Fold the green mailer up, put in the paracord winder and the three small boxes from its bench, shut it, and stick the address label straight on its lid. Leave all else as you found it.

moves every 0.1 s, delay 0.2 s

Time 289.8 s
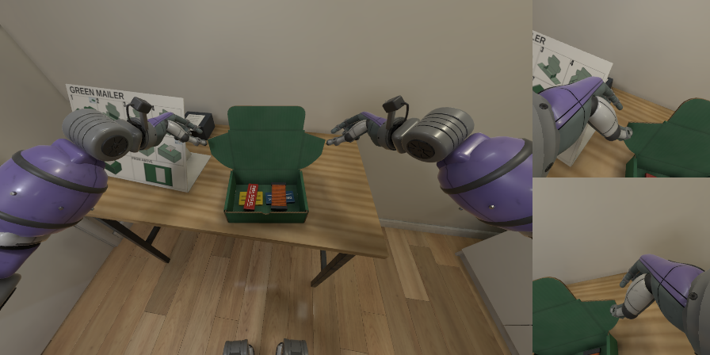C550 R547575351433567531543500591026t515518624i515575626m506543574r490540566e613561254 L453576351567567531542500409026t515482624i515425625m506456574r490460566e394572254 E500550

R495505500 L505505499
R490509500 L510509499
R488511499 L512511499
R488511500 L512511499
R487511500 L512511499
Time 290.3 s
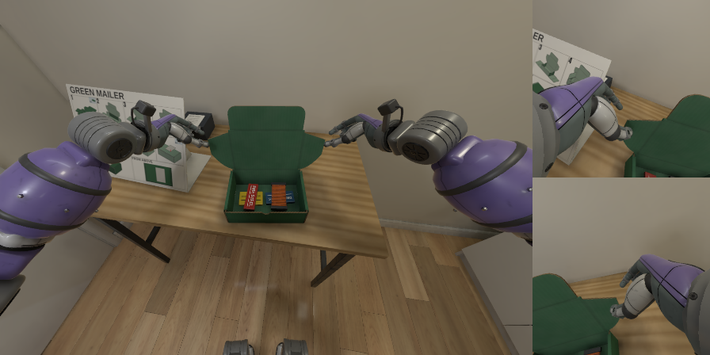C550 R545577351433567531542500591026t515518624i515575626m506543574r490540566e612563255 L455578351567567531542500409026t515482624i515425625m506456574r490460566e395574254 E500550

R487511500 L512510499
R492507500 L507506499
L503503499
hold
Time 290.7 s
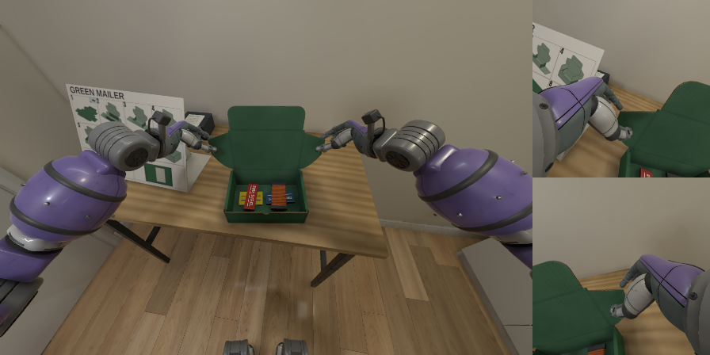C550 R540582351433567531542500591026t515518624i515575626m506543574r490540566e609567256 L460582351567567531542500409026t515482624i515425625m506456574r490460566e399577254 E500550

hold
Rt500503500i500496500 Lt500496500i500503500
Rt500505500i500494500 Lt500494500i500505500
Ri500494500 Li500505500
Rt500504500i500494500 Lt500495500i500505500
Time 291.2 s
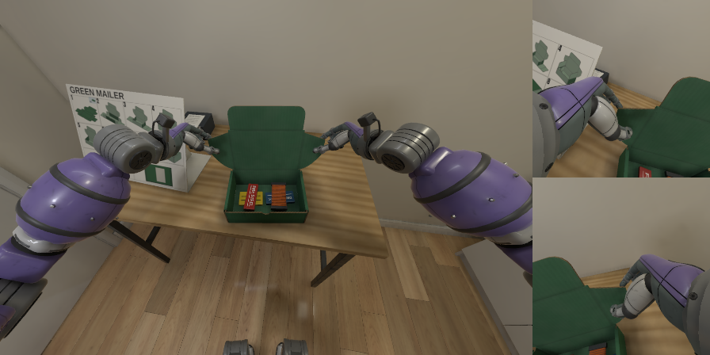C550 R539582351433567531542500591025t515519624i515574626m506543574r490540566e608568257 L461583351567567531542500409025t515481624i515426625m506456574r490460566e399578254 E500550

Rt500503500i500494499 Lt500496500i500505500
Rt500503500i500494499 Lt500496500i500505500
Rt500504500i500495500 Lt500496500i500505500
Rt500504500 Lt500495500i500505500
